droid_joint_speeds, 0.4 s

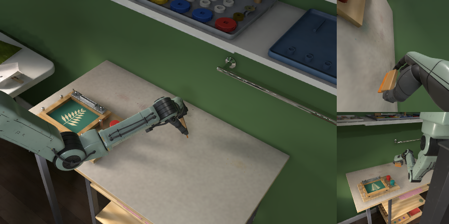R joints 13 27 78 30 -69 -88, 775 -65 80, 47 -25 -85, 47 88 0, 49, tips 20 11 149, 20 104 150, 8 54 76, -14 51 67. Torso joints 780. Base. Camera 19 -813 1148, 48 54 -69, 77 -63 5

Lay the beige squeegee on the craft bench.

[0.02, -0.08, -0.08, -0.02, 0.25, -0.05, 0.70, 0.000, 0.000, 0.000, 0.000, 0.000, 0.000, 0.000, 0.000, 0.000, 0.000, 0.000, 0.000, 0.000, 0.000, 0.000, 0.000]
